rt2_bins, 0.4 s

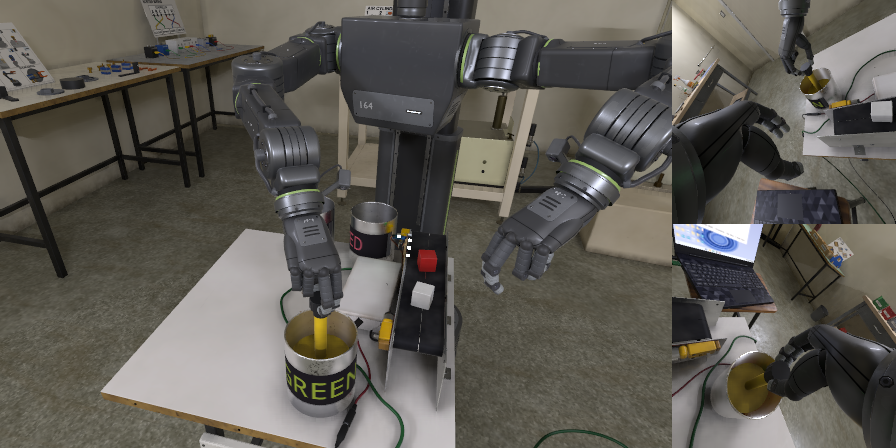R 633 121 838, 0 0 -100, 64 77 0, 24, tips 13 19 104, 20 54 105, 6 56 105, -8 36 47, -18 35 43. L 548 340 902, 0 0 -100, -77 64 0, 44, tips 13 -11 104, 20 -68 106, 5 -68 105, -8 -34 55, -19 -34 49. Base. Camera 1010 344 1196, -77 -42 -48, -48 87 2

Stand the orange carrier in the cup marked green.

0 129 128 117 128 128 128 227 128 128 128 128 128 128 128 128 128 128 128 128 128 128 128 128 128 128 128 128 128 114 128 128 128 128 128 128 128 128 128 128 128 128 128 128 128 128 128 128
